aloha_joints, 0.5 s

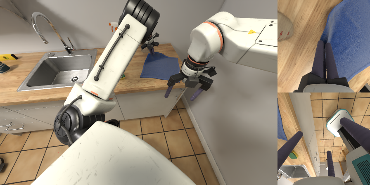R joints 127 19 79 109 94 98 -125, 431 54 1113, 0 0 -100, 0 -100 0, 116. L joints 121 2 -33 65 70 -62 -29, 803 425 983, 36 -14 -92, -2 -99 14, 9. Torso joints 728. Camera 113 46 1474, 45 35 -82, 62 -79 0
[2.120, 0.029, -0.570, 1.130, 1.223, -1.082, -0.508, 0.08, 2.218, 0.331, 1.382, 1.909, 1.641, 1.707, -2.188, 1.00, 0.728]

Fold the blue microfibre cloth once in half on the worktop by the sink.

[2.234, -0.019, -0.574, 1.217, 1.157, -1.232, -0.711, 0.04, 2.218, 0.331, 1.382, 1.909, 1.641, 1.707, -2.188, 1.00, 0.727]
